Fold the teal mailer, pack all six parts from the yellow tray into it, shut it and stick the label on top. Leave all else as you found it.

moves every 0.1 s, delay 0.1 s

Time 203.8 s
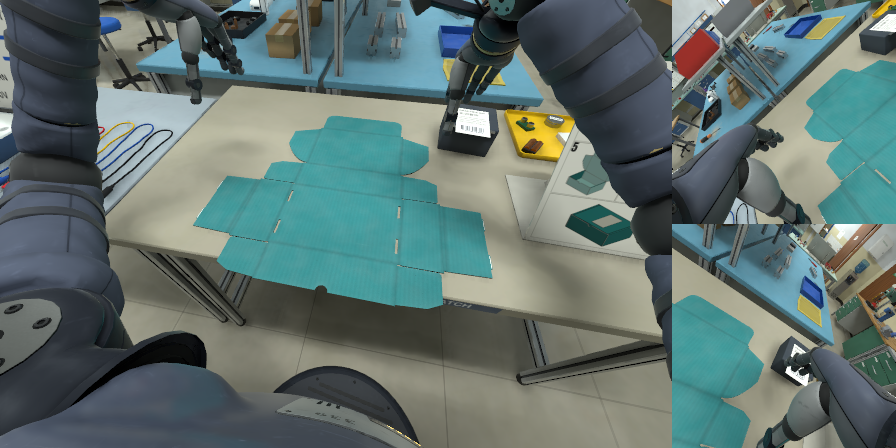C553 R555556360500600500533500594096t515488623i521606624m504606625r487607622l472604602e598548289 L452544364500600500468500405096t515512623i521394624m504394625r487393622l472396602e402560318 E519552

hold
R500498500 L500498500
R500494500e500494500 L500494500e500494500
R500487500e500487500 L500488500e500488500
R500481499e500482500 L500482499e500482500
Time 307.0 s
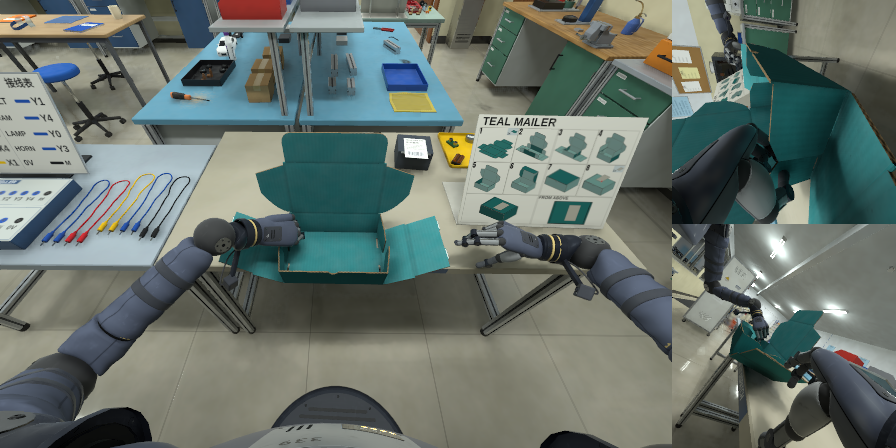C551 R585627334433572518430431519094t516490623i522603625m505595625r490540566l478539560e630587250 L472630353504568573400499507000t517464606i519450608m506455563r490457556l478458551e397609262 E502550

Rm501516500
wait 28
Lt504478484
hold
hold
hold
hold
hold
hold
Rt500504501i500496501m500498500
Rt500515501i500487501m500489500
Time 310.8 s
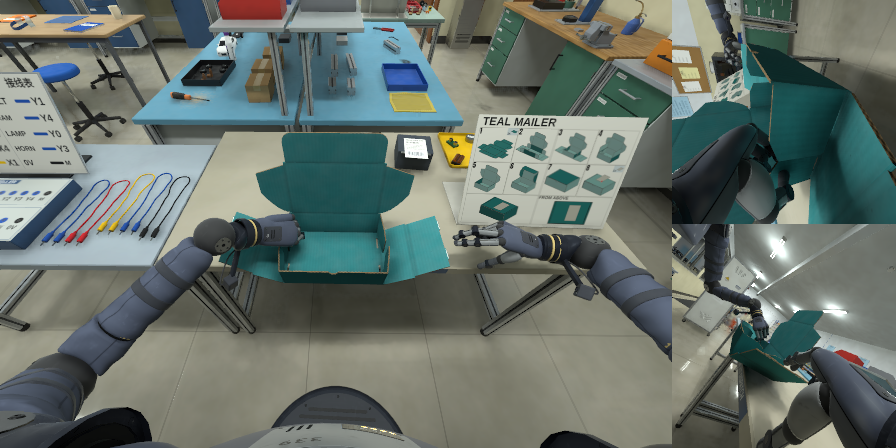C551 R585627334433572518430431519096t515491624i523603625m506605625r490540566l478539560e630587250 L472630353504568573400499507000t517464606i519450608m506455563r490457556l478458551e397609262 E502550

Rt500516501i501485501m500487500
Rt500512500i501488500m500488500
Ri500496500m500495500
Ri500497500m500495500
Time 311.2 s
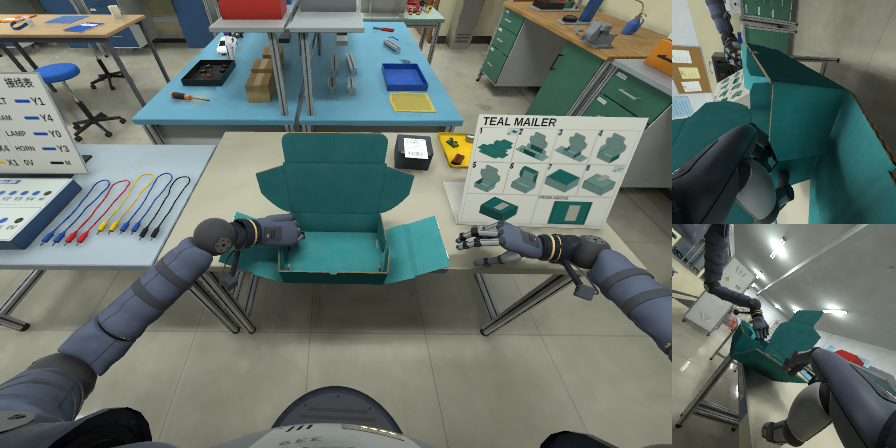C551 R585627334433572518430431519070t515506624i524589625m506591625r490540566l478539560e630587250 L472630353504568573400499507000t517464606i519450608m506455563r490457556l478458551e397609262 E502550

Rm500496500
R499504501498500494500
R496510501496500485500e503496499
R487512501496500484500
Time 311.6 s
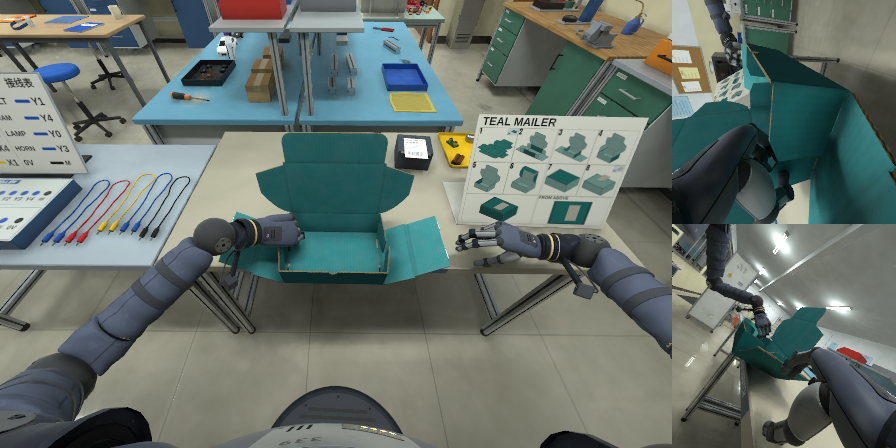C551 R585630334441579516424439520067t515506624i524587625m506588625r490540566l478539560e630586250 L472630353504568573400499507000t517464606i519450608m506455563r490457556l478458551e397609262 E502550

R476510501498500491500
R475502502501500503500
R480493502504500514500
R483485501504500517500
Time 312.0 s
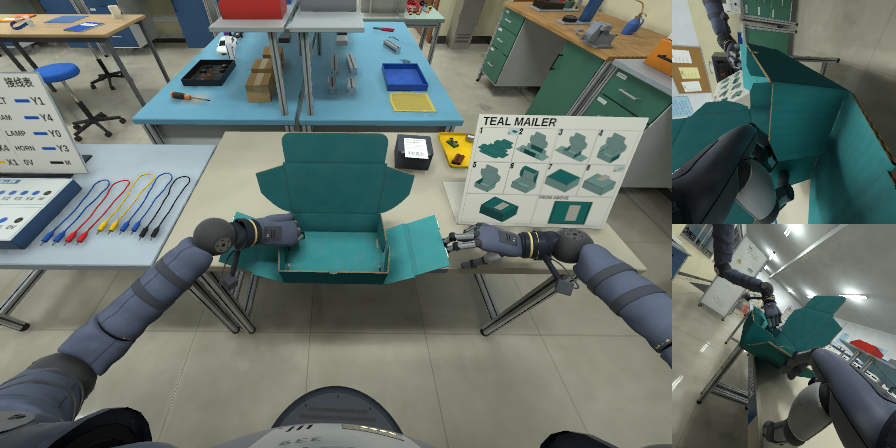C551 R576630334440578516425437520067t515506624i524587625m506587625r490540566l478539560e629590250 L472630353504568573400499507000t517463606i519450608m506455563r490457556l478458551e397609262 E502550

R481480501504500515500e491515496
R477478501503500510500e492513497
R475478502502500507500
R474480502501499505500
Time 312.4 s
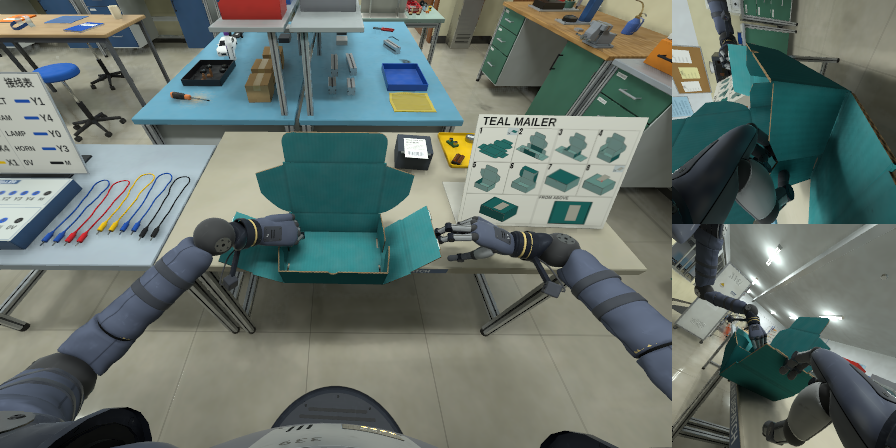C551 R566621335428566519436425517067t515506624i524587625m506587625r490540566l478539560e625595249 L472630353504568573400499507000t517463606i519450608m506455563r490457556l478458551e397609262 E502550

R472483502501498504500
R470485503501495503500
R467487504500493502500
R465490504500492500500
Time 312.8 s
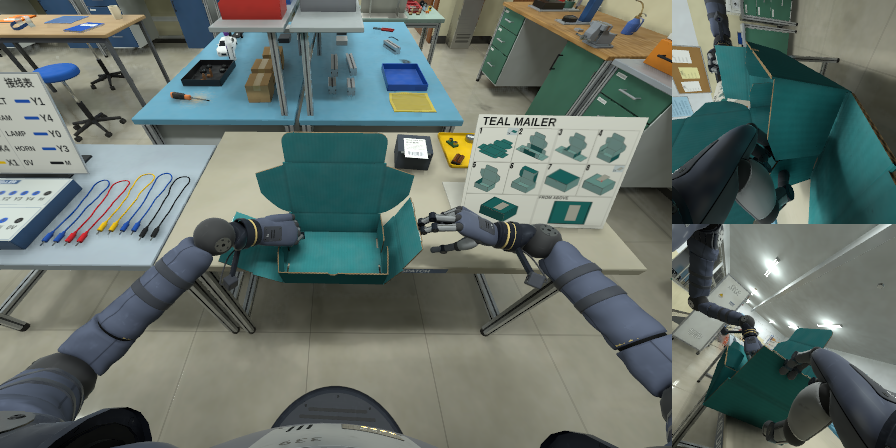C551 R553614336424563515438422512066t515506624i524586625m506587625r490540566l478539560e622598253 L472630353504568573400499507000t517463606i519450608m506455563r490457556l478458551e397609262 E502550

R464493504500492498500i500501500e489502524
R464496505499490494500i500502500e490497529
R464498505499489488500
R470502504499492482500
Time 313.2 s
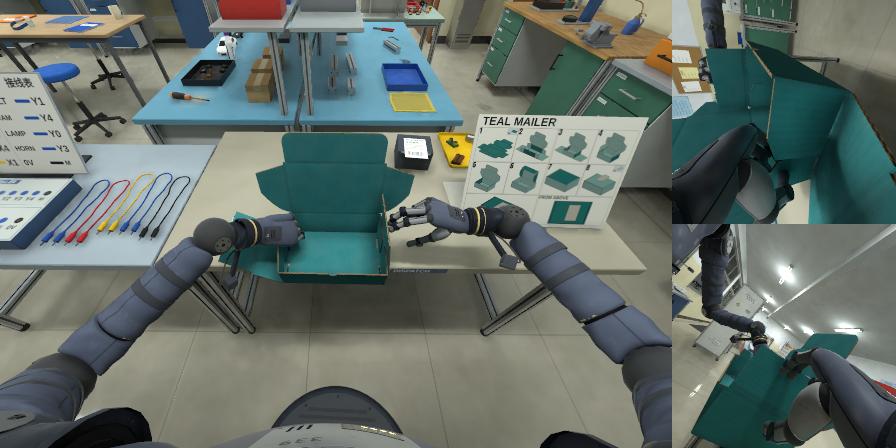C551 R537612337428570503430428503066t515506624i524586626m506587625r490540566l478539560e617597266 L472630353504568573400499507000t517463606i519450608m506455563r490457556l478458551e397609262 E502550

R478505503499497479500
R486508501499500477500
R490510500500500477500
R494514500500500479500
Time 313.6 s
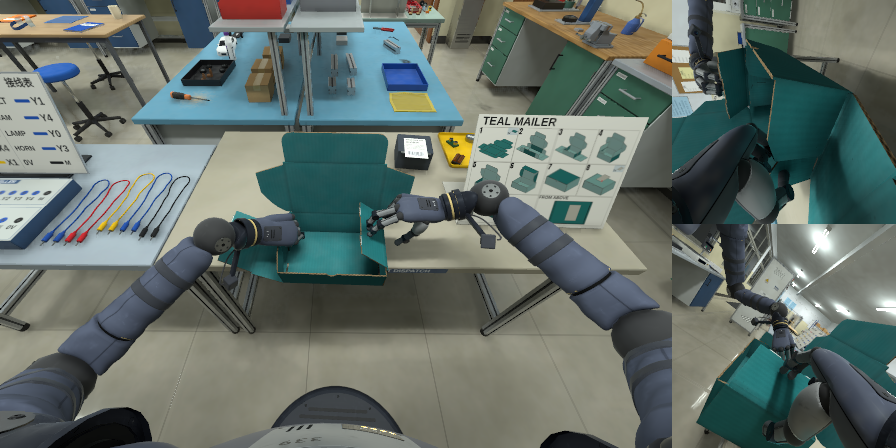C551 R531616338455589501411455501068t515506624i524588625m506588625r490540566l478539560e617590275 L472630353504568573400499507000t517463606i519450608m506455563r490457556l478458551e397609262 E502550

R495520499500500482500
R496522499500500482500i500499500
R496519500499500479500m501497501e493487518
R499515500499500479500
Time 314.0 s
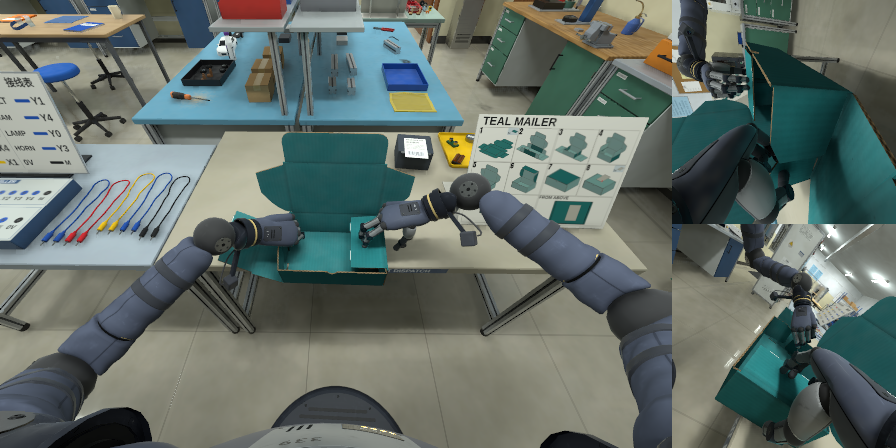C551 R530624337482598500402482501068t515506624i524588625m506589625r490540566l478539560e614585281 L472630353504568573400499507000t517463606i519450608m506455563r490457556l478458551e397609262 E502550

R502511500500500481500m501497501
R504507500500500488500
R503503500500500495500m500498500
hold
